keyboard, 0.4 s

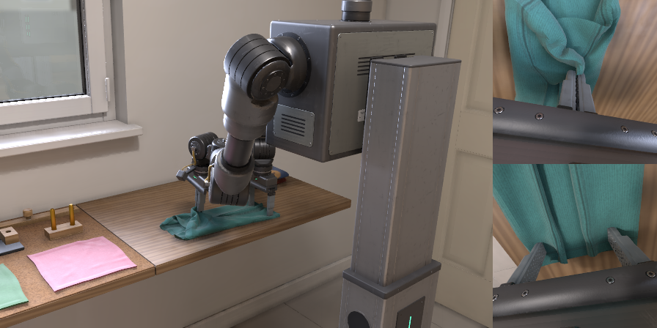R 66 680 1641, 0 100 0, -59 0 81, 92. L -130 639 1533, -8 99 11, -57 -14 81, 2. Base. Camera 697, 1 31 95, 100 -3 0

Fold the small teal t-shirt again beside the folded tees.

L> w1 e1
